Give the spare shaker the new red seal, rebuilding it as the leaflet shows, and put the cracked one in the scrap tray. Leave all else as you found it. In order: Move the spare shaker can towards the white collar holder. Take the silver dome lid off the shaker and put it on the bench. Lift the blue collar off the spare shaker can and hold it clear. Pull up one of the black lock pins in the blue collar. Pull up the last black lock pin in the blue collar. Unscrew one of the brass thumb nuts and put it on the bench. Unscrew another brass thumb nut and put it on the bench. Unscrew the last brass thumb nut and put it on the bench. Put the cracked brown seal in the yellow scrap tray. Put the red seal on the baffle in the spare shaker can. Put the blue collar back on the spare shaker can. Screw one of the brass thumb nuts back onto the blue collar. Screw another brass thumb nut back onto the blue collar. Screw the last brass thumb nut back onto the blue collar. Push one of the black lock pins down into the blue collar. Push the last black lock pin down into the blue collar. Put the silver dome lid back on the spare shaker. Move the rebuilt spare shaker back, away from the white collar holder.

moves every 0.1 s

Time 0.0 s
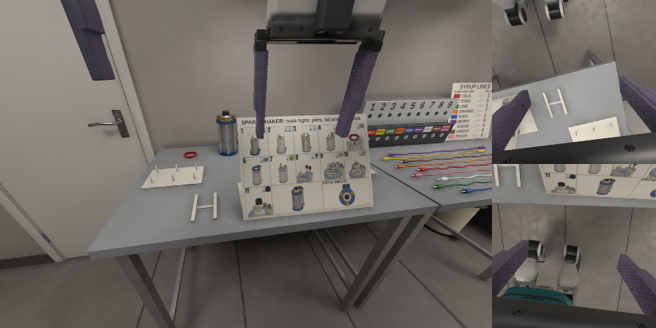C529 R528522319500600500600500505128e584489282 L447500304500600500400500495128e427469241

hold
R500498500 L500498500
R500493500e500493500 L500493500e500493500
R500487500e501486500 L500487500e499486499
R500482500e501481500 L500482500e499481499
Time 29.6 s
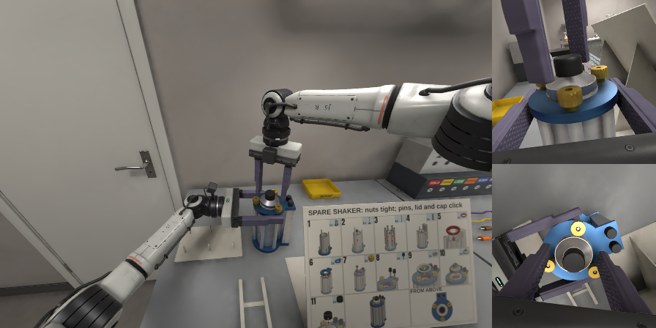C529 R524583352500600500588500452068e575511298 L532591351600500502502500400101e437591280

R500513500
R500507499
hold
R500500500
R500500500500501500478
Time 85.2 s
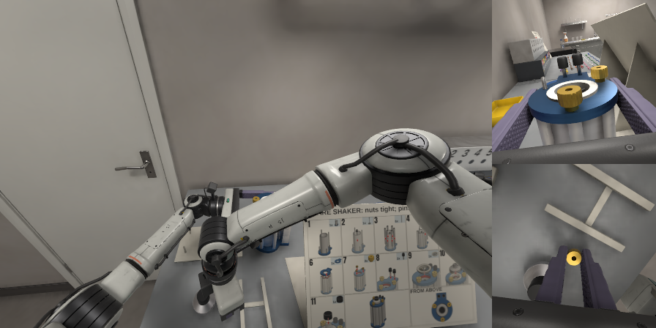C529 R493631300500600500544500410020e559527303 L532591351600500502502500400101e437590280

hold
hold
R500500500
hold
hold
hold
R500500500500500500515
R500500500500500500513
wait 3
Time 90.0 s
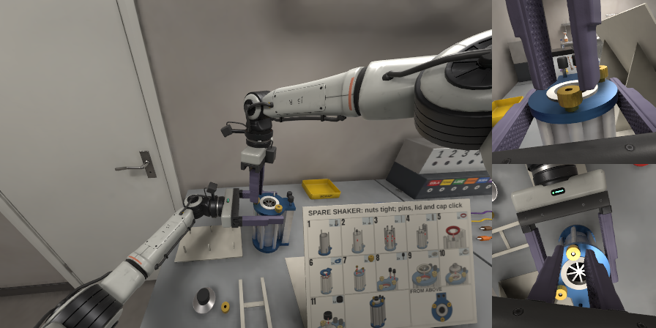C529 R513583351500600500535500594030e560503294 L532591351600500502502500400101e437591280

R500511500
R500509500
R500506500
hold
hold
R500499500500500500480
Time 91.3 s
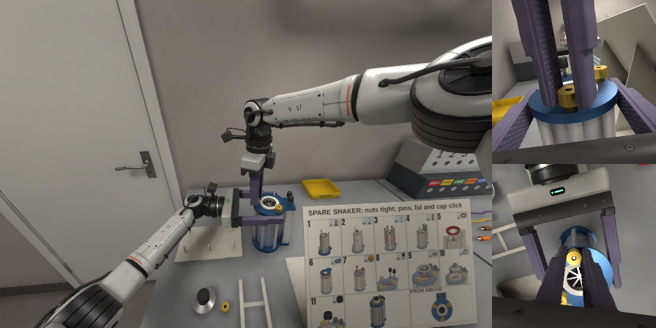C529 R513586351500600500535500594020e561504295 L532591351600500502502500400101e437590280

R500500501500477500500e507508505
R501500501500454500500
R501500501500447500500
R500500501500446500500
R501500501500445500500
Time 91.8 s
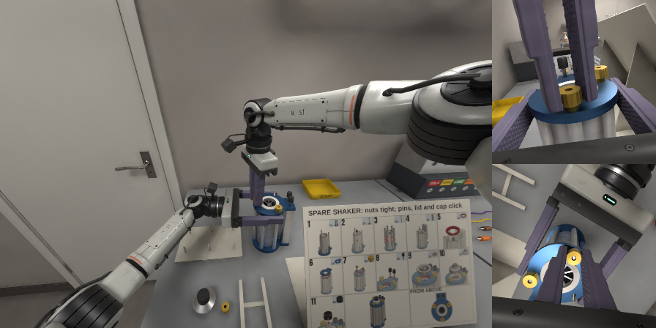C529 R513586351500600500451500587020e564508297 L532591351600500502502500400101e437590280

R501500501500445500500
R501500501500446500500
R500500501500446500500
R500500501501446500500
R500500501501446500500
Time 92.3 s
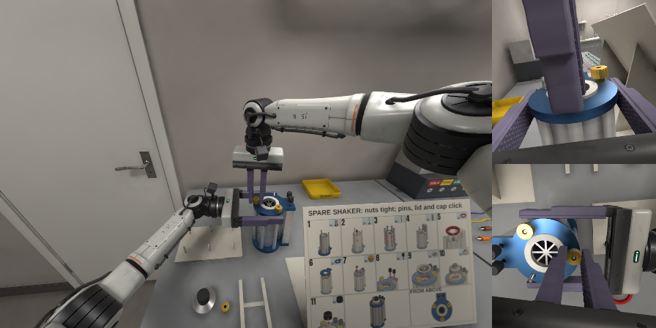C529 R513586351500600500400500502020e567513299 L532591351600500502502500400101e437591280

R500500502500446500500
R500500502500446500500
R500500501501446500500e502503501
R500500501501446500500
R500500501500446500500
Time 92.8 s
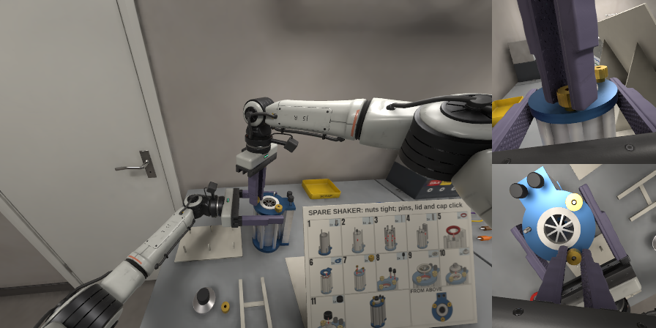C529 R513586351500600500448500415020e568516300 L532591351600500502502500400101e437590280

R500500501500446500500
R500500501500446500500
R500500501500446500500
R500500501500445500500
R500500501500446500500e500502501
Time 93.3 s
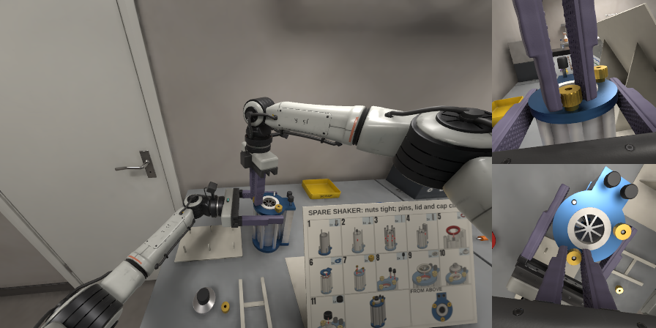C529 R513586351500600500548500412020e569520301 L532591351600500502502500400101e437590280

R500500501500446500500
R500500501500446500500
R500500501500446500500
R500500501500446500500
R500500501501446500500
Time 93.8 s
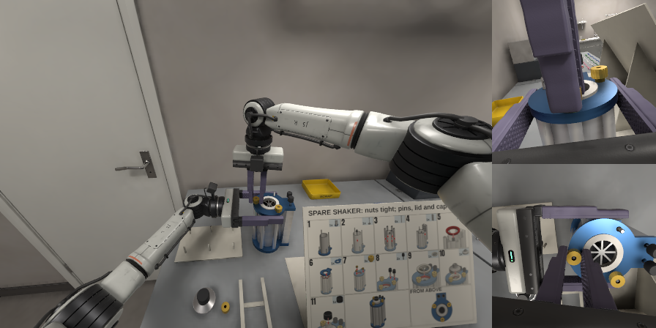C529 R513586351500600500600500497020e570522302 L532591351600500502502500400101e437590280

R500500501501450500515
R500500501500469500509
R500500501500489500500
R500500500
hold
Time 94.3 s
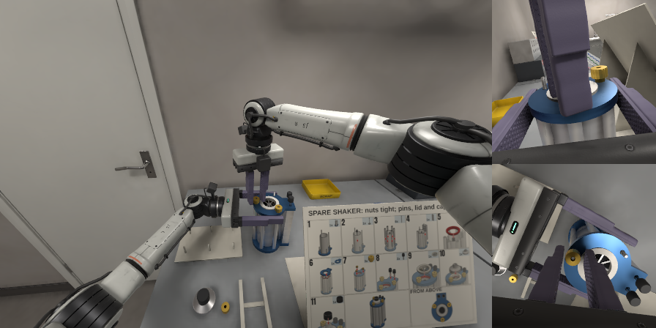C529 R513586351500600500594500535029e570523302 L532591351600500502502500400101e437590280

hold
R499500500500504500500
R500500500500523500500
R500500500500544500500e499493498
R500500500500553500500
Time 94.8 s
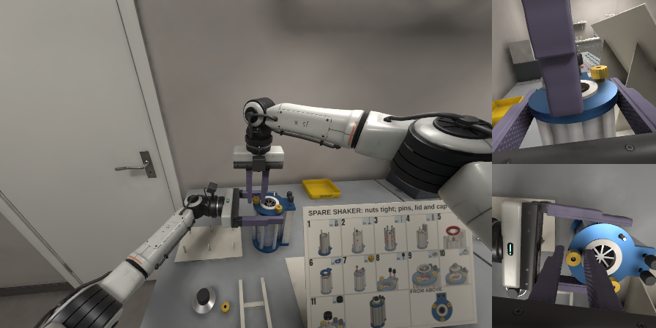C529 R513586351500600500600500490029e570522302 L532591351600500502502500400101e437590280

R500499499500554500500
R500499500500554500500
R500500500500554500500
R500500500500554501500
R500500500500554501500
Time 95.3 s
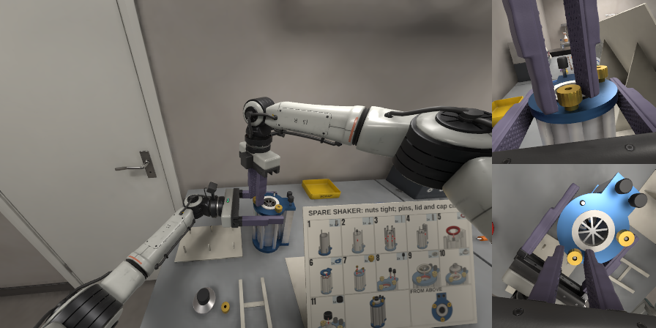C529 R513586351500600500541500409029e569520301 L532591351600500502502500400101e437590280

R500500500500554500500
R500500500500554500500e498492498
R500500500500554500500
R500500499500554500500
R500500500500554500500
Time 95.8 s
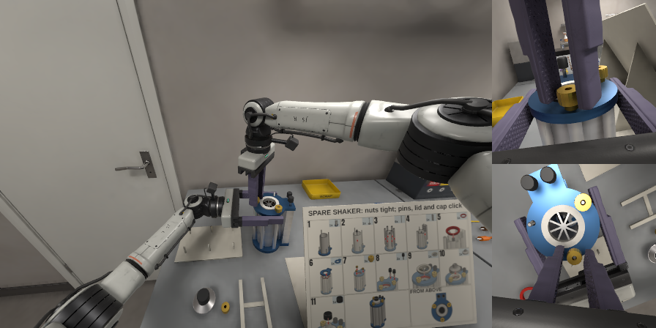C529 R513586351500600500442500418029e568517301 L532591351600500502502500400101e437590280

R500500500501554500500
R500500500501554500500
R500500500500554500500e496492497
R499499500500554501500
R500500500500554500500
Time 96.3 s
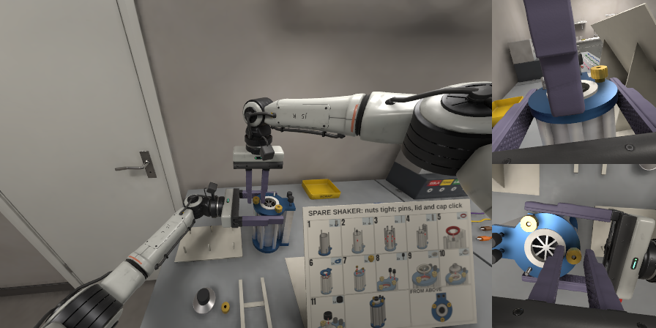C529 R513586351500600500400500509029e567513299 L532591351600500502502500400101e437590280

R501500500500554500500
R500500500500554500500
R500500499500554500500
R500500500500554500500e495491495
R500500500500554500500
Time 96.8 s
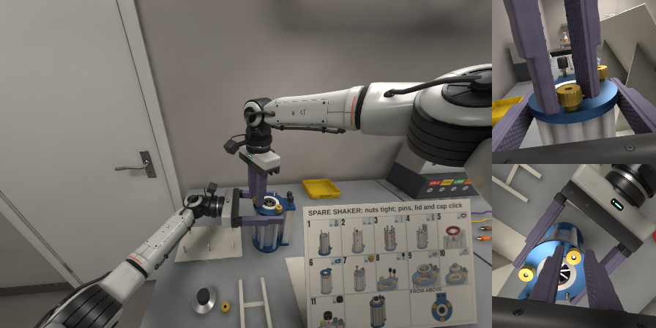C529 R513586351500600500458500591029e565509298 L532591351600500502502500400101e437590280

R500500500500554500500
R500500500500554500500
R500500500500550500500
R500499501500531500500
R500500500500510500500
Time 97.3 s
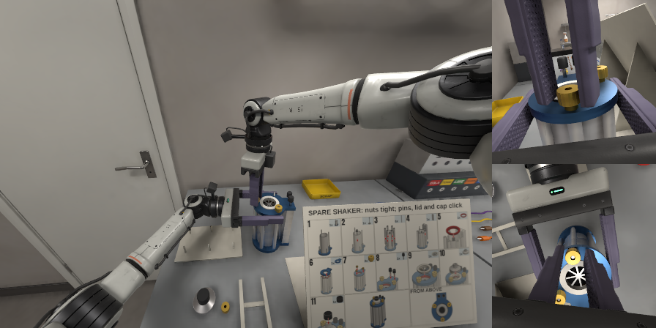C529 R513586351500600500536500593029e562506296 L532591351600500502502500400101e437590280

hold
hold
R500500500500500500484
hold
hold
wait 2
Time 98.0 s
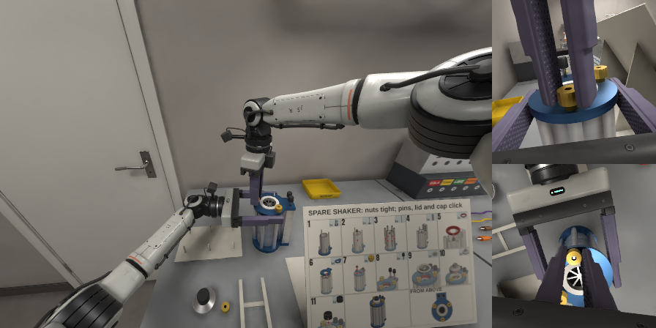C529 R513586351500600500536500593020e562506296 L532591351600500502502500400101e437590280

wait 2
R501500500501500500490
R501500500501496500500
R501500500500477500500
R501500501500456500500
R501500501500447500500
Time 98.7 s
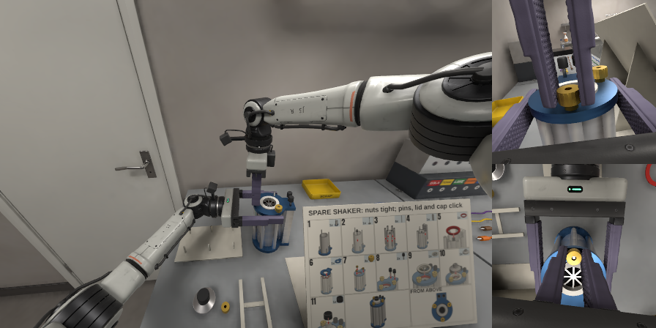C529 R513586351500600500501500600020e564507297 L532591351600500502502500400101e437590280

R501500501500446500500
R501500501500446500500
R501500501500446500500e503504502
R501500501500447500500
R501500501500447500500
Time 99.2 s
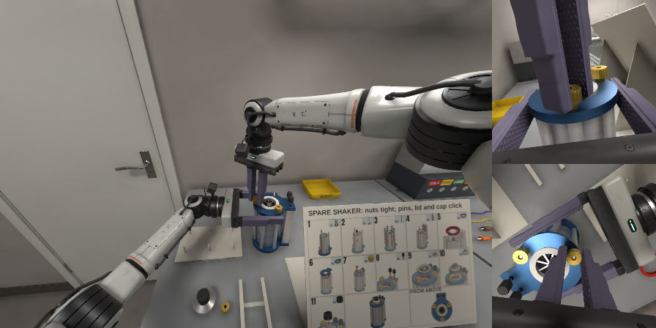C529 R513586351500600500414500551020e566511298 L532591351600500502502500400101e438590280

R501500501501446500500
R501500501501446500500
R500499501500446500500
R500499501500446499500
R500499501501446500500
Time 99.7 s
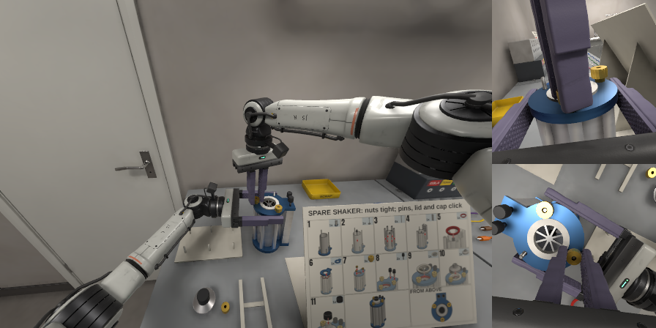C529 R513586351500600500412500452020e568515300 L532591351600500502502500400101e437591280

R500499501500446500500
R500499501500446500500
R500499501500446500500e501502500
R500499501500446500500
R500499501500446500500
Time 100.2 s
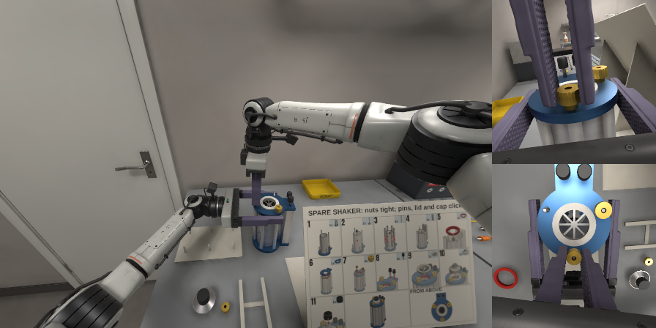C529 R513586351500600500498500400020e569518301 L532591351600500502502500400101e437590280

R500499500500446500500
R500499500500446500500
R500499500500446500500
R500499500500446500500
R500499500500446500500
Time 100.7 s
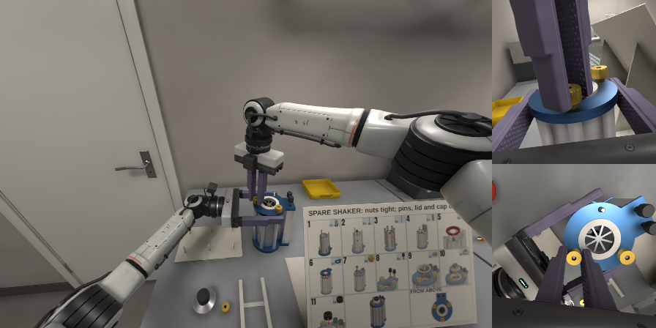C529 R513586351500600500585500448020e570521302 L532591351600500502502500400101e437590280

R500499500500445500500
R500499500500445500500e500501500
R500499500500450500515
R500499500500469500509
hold
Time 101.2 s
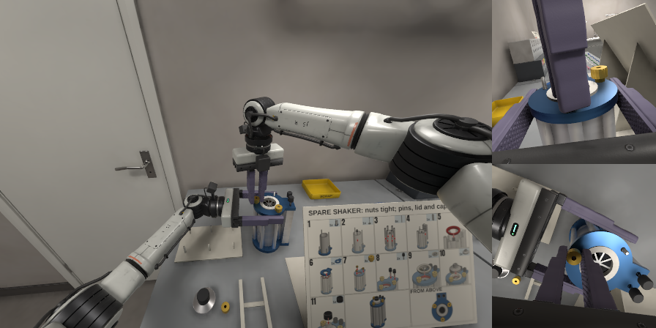C529 R513586351500600500594500534029e570523302 L532591351600500502502500400101e437590280

R500500500
hold
hold
R500500500500504500500
R500500500500523500500
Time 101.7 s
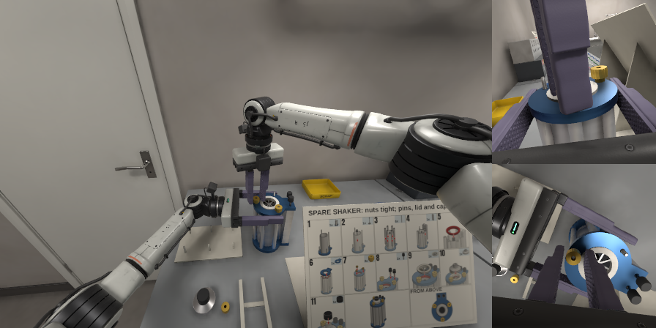C529 R513586351500600500595500532029e570523302 L532591351600500502502500400101e437590280

R500500500500543500500
R500500500500552500500
R500500500500554500500
R500500499500554500500
R500500499500554500500e500492497
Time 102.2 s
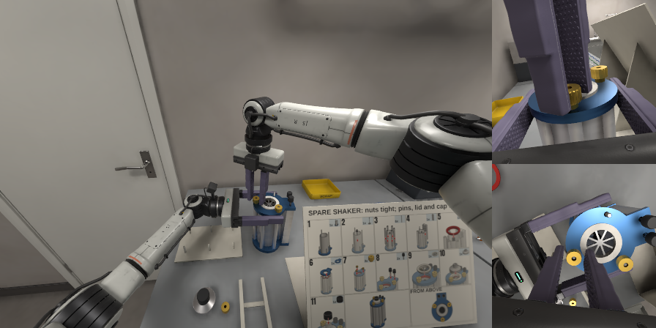C529 R513586351500600500582500442029e569521302 L532591351600500502502500400101e437590280

R500500500500554500500
R500500500500554501500
R500499500501554501500
R501499501500555500500
R500500500500555500500
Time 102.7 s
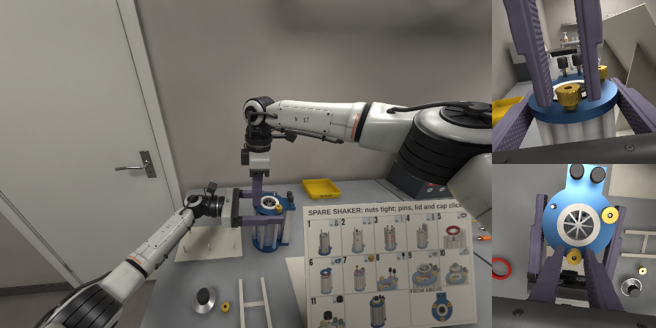C529 R513585351500600500490500400029e569518301 L532591351600500502502500400101e437590280

R500500500500554500500
R500500500500553500500
R500500500500554501500e498490497
R500500500500554500500
R500500500500554500500
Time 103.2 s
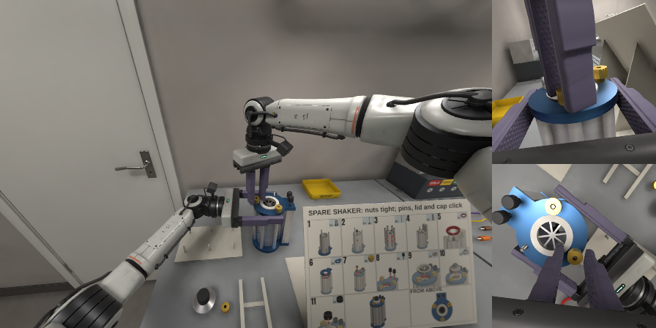C529 R513586351500600500409500458029e567514300 L532591351600500502502500400101e437590280

R499500500500554500500
R500500500500554500500
R500500500501554500500
R501500500500554500500
R500500499500554500500
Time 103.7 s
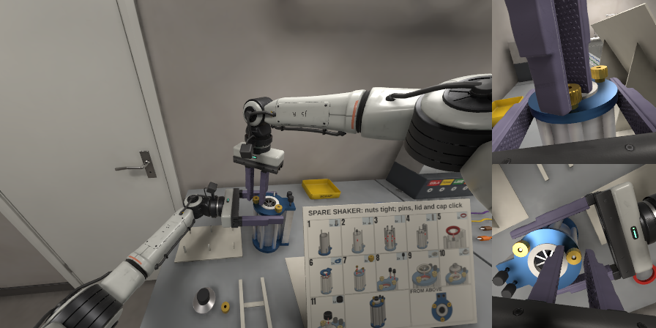C529 R513586351500600500418500557029e566511298 L532591351600500502502500400101e437590280

R500500500500554500500
R500500500500554500500
R500500500500554500500e493491496
R500499500500554500500
R500499500500550500500
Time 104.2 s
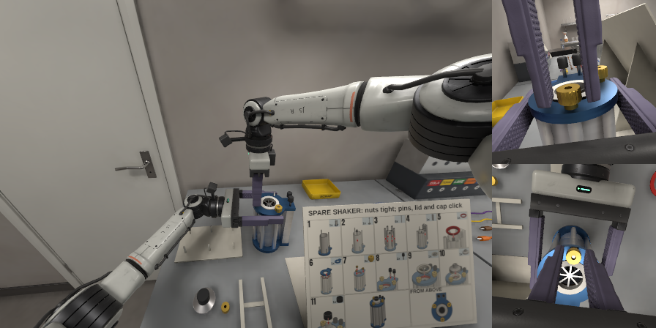C529 R513586351500600500509500600029e563507296 L532591351600500502502500400101e437590280

R500500500500531500500
hold
hold
hold
R500500500500500500484
R500501500
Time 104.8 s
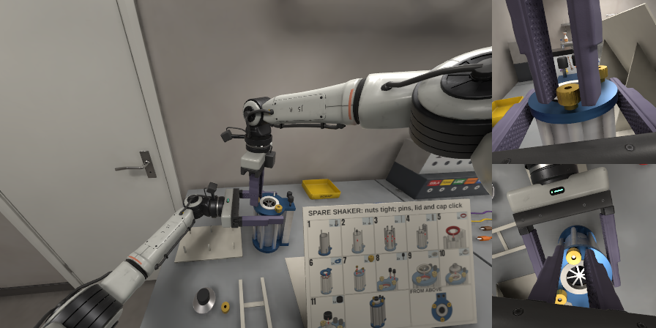C529 R513586351500600500535500593029e562506296 L532591351600500502502500400101e437591280

hold
hold
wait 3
R500500500500500500490
R500500500500487500500
R500500500500465500500
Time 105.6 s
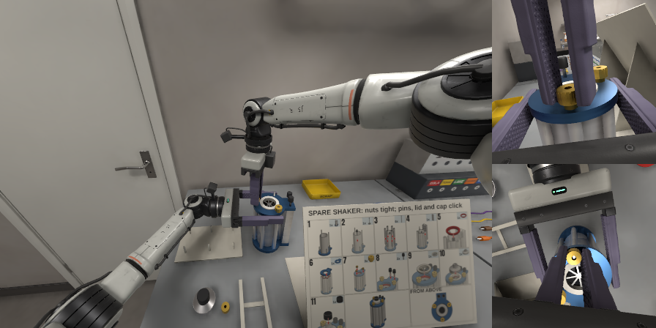C529 R513586351500600500528500596020e563506296 L532591351600500502502500400101e437591280

R501500500500451500500
R501500500500447500500
R500500500500446500500
R500500500500446500500
R500500500500446500500
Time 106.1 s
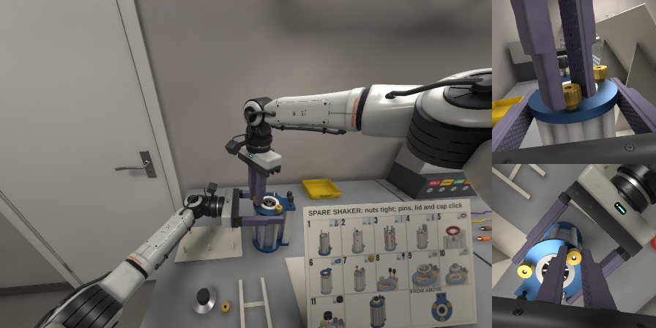C529 R513586351500600500434500575020e566510298 L532591351600500502502500400101e437591280

R500500500500446500500e502505502
R501500500500446500500
R501500500500446500500
R500500500500446499500
R500500500500446499500
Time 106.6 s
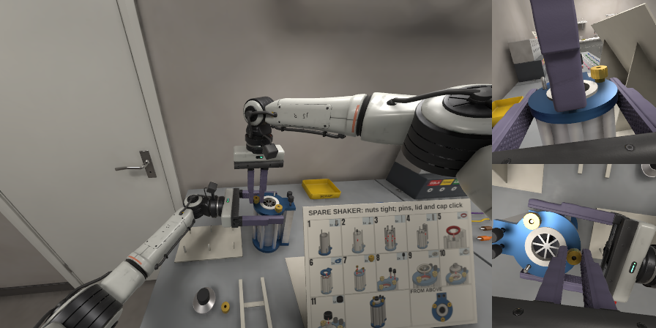C529 R513586351500600500402500481020e568514300 L532591351600500502502500400101e437590280

R500500500500446500500
R500500500500446500500
R500500500500446500500
R500500500500446500500e501502501
R500500500500446500500
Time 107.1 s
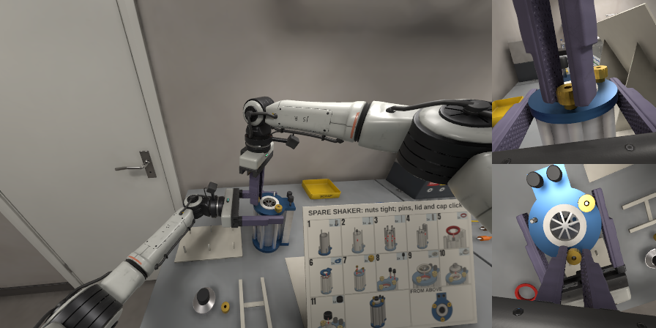C529 R513586351500600500467500406020e569517301 L532591351600500502502500400101e437591280

R500500500500446500500
R500500500500446500500
R500500500500446500500
R500500500500446500500
R500500500500446500500
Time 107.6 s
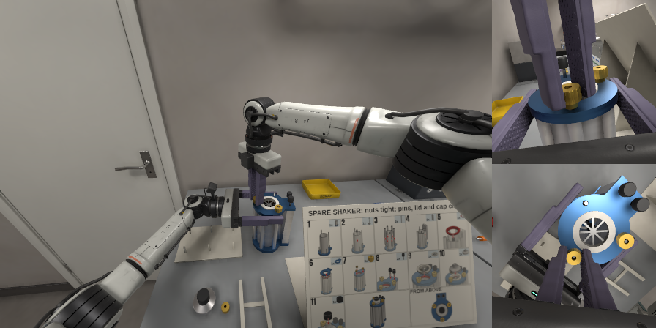C529 R513586351500600500565500424020e570520302 L532591351600500502502500400101e437591280

R500500500500445500500
R500500500501445500500
R500500500501446500500e500501501
R500500500500446499500
R500500500500459499515
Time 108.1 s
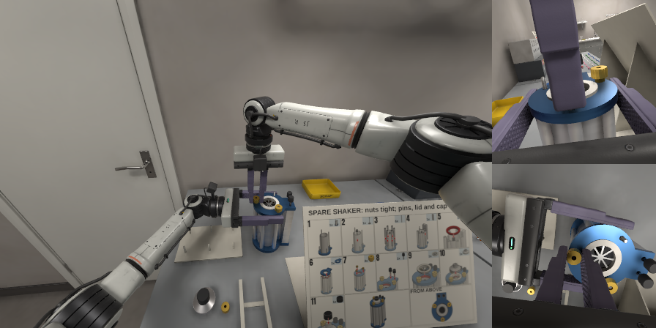C529 R513585351500600500598500518020e570522302 L532591351600500502502500400101e437591280

R501500500500481500509
R501500500500495500500
hold
R499500500500513500500
R499500500500535500500
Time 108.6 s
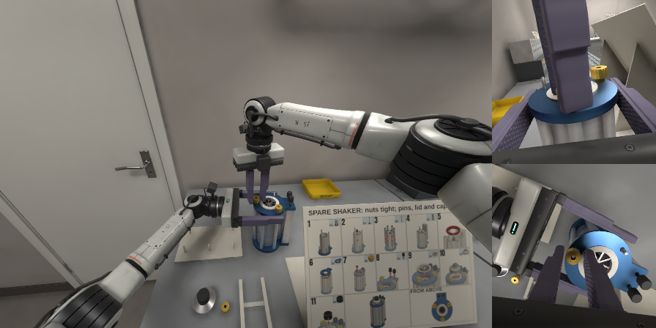C529 R513586351500600500596500527029e570523302 L532591351600500502502500400101e437590280

R500500500500549500500
R500500500500554500500
R500500500500554500500e499493498
R500500500500554500500
R500499500500554500500
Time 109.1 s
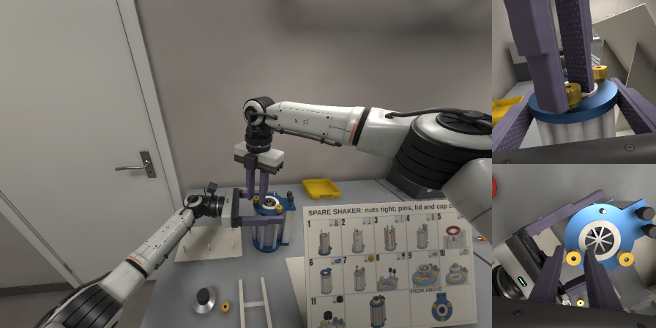C529 R513586351500600500575500434029e570520302 L532591351600500502502500400101e437591280

R500500500500554500500
R500500501500554500500
R500500500500554501500
R500500500501554501500
R501500500500554500500e499492497
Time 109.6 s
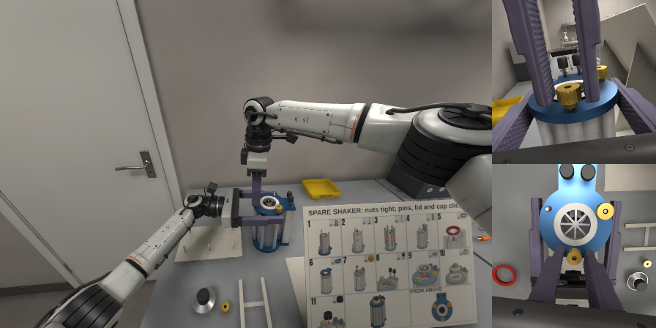C529 R513586351500600501480501402029e569518301 L532591351600500502502500400101e437591280

R500500500500554500500
R500499500500554500500
R500500500500554500500
R500500500500554500500
R500500500500554500500
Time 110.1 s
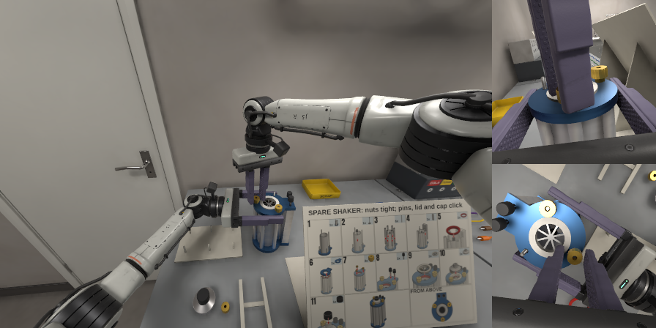C529 R513585351500600500405500468029e568515300 L532591351600500502502500400101e437590280

R500500500501554500500
R500500500501554500500e497491497
R500500500500554500500
R500500500500554501500
R500500500500554501500
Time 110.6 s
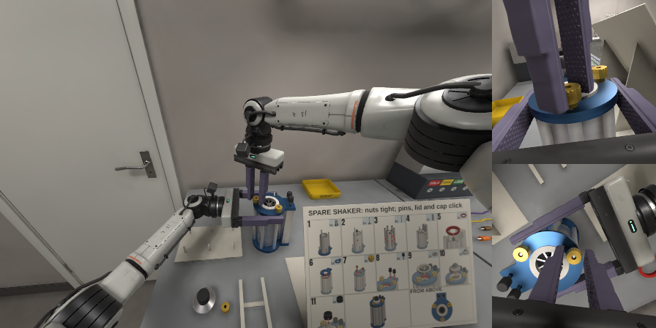C529 R513586351500600500425500566029e566511298 L532591351600500502502500400101e437591280

R500499500500554500500
R500500500500554500500e492491496
R500500500500554500500
R500500500500554500500
R500500500500541500500
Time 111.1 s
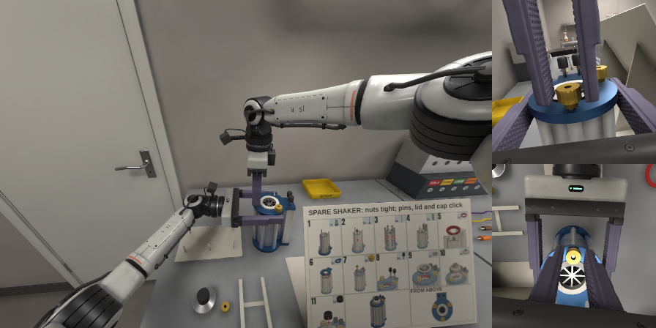C529 R513585351500600500519500598029e563506296 L532591351600500502502500400101e437590280

R500500500500519500500
hold
hold
R500500500500500500484
hold
hold
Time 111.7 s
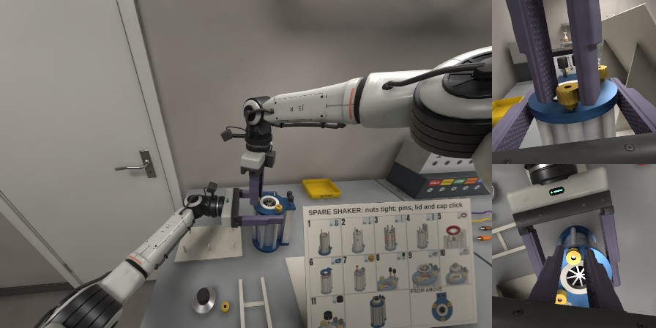C529 R513585351500600500536499593029e563506296 L532591351600500502502500400101e437590280

hold
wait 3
R500501500500500500490
R500501500500496500500
R500501500500477500500
R500500500500456500500
